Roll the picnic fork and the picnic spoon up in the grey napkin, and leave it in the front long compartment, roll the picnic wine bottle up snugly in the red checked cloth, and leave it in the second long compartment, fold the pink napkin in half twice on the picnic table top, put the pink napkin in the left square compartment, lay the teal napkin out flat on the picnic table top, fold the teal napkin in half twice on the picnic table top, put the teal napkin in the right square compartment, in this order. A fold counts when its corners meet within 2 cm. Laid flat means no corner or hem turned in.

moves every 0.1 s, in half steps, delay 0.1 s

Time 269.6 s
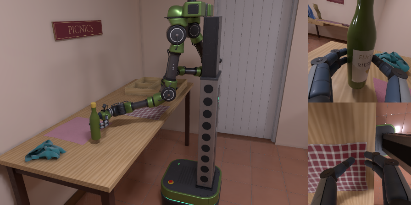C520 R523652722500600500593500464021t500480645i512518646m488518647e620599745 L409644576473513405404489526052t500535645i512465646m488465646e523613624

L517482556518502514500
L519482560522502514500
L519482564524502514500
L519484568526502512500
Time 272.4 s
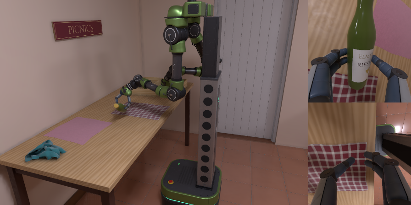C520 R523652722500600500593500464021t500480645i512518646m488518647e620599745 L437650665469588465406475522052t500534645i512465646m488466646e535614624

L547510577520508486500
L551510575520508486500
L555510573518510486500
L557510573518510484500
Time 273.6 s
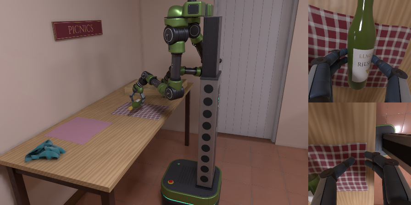C520 R523652722500600500593500464021t500480645i512518646m488518647e620599745 L464657702490599495405492531051t500534645i512466646m488466646e533614628

L547502543512506488500
L542502540510506488500
L536500536508504490500
L532500530506504492500
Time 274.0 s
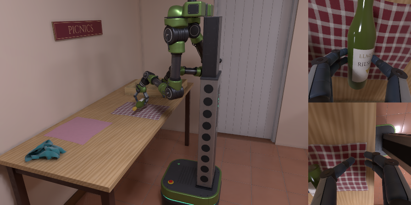C520 R523652722500600500593500464021t500480645i512518646m488518647e620599745 L471658710497600501406497534051t500534645i512466646m488466646e533613629

L528500526506504492500
L524498520506504494500
L520496516
hold
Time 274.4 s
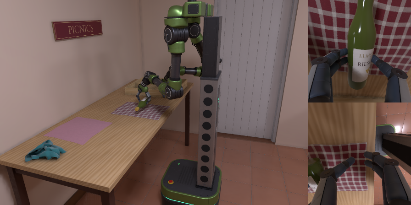C520 R523652722500600500593500464021t500480645i512518646m488518647e620599745 L476659714501600504407500536051t500534645i512466646m488466646e532613630

L508494504502500498500
hold
hold
hold
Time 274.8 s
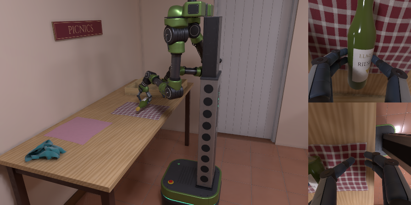C520 R523652722500600500593500464021t500480645i512518646m488518647e620599745 L476659714502600505407500536051t500534645i512466646m488466646e532613630

hold
hold
L500496496
hold
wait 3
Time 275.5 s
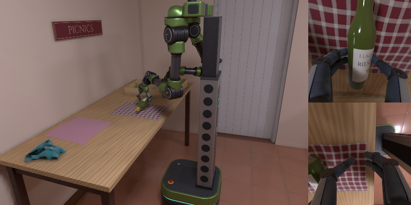C520 R523652722500600500593500464021t500480645i512518646m488518647e620599745 L476659714502600505407500536051t500534645i512466646m488466646e532613630

L502496498
L500500498
L500504498
L500506498
L500506498
L500508498
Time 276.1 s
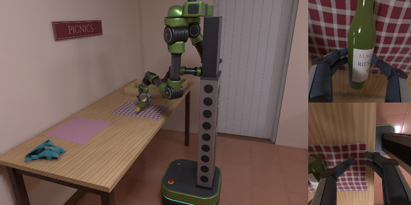C520 R523652722500600500593500464021t500480645i512518646m488518647e620599745 L476661714502600505407500536051t500534645i512466646m488466646e532613630

L500506498
L500506498
L502504498
L502506498
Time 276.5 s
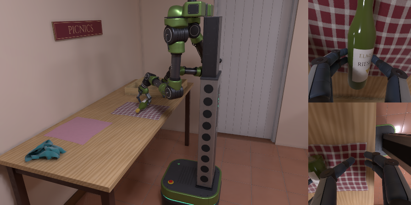C520 R523652722500600500593500464021t500480645i512518646m488518647e620599745 L476663714502600505407500536051t500534645i512466646m488466646e532613630

L502506498500502502500
L502508498
L502506500
L502506498
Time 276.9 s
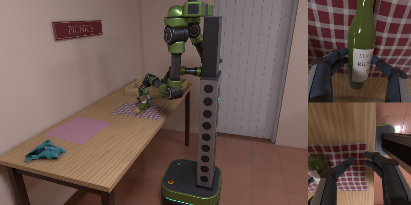C520 R523652722500600500593500464021t500480645i512518646m488518647e620599745 L476665714501600504407500537051t500534645i512466646m488466646e533613629

L500506500
L500506500t500476494
L500506498
L502508498
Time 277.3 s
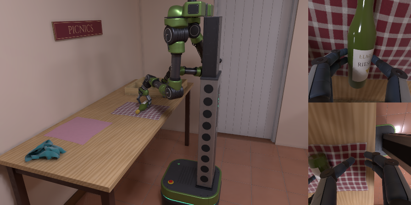C520 R523652722500600500593500464021t500480645i512518646m488518647e620599745 L476666714501600504407500537051t500534645i512466646m488466646e532613630

L502494498
hold
hold
hold
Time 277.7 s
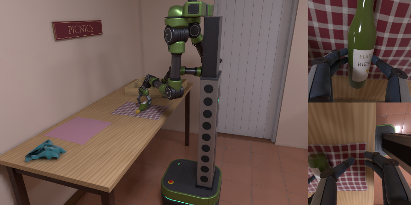C520 R523652722500600500593500464021t500480645i512518646m488518647e620599745 L476666714501600504407500537051t500534645i512466646m488466646e533613630

hold
hold
L500496498502500500500
L500498498
hold
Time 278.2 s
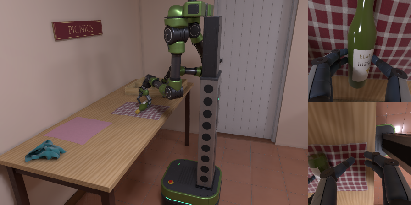C520 R523652722500600500593500464021t500480645i512518646m488518647e620599745 L476666714501600505407500537051t500534645i512466646m488466646e533613629

hold
L500502498t500481496i500516497m500517496
Lt500494499i500505499m500506499
Lt500501500i500499500m500499500
Lt500502500i500498500m500498500
Lt500503500i500497500m500497500
Lt500504500i500496500m500496500
Lt500513500i500488500m500487500
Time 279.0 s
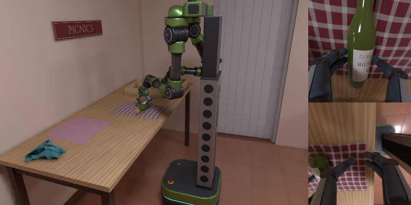C520 R523652722500600500593500464021t500480645i512518646m488518647e620599745 L476666714501600505407500537057t500537645i512463646m488463646e533613629

Lt500514500i500487500m500486500
Lt500510500m500490500
Li500495500
hold
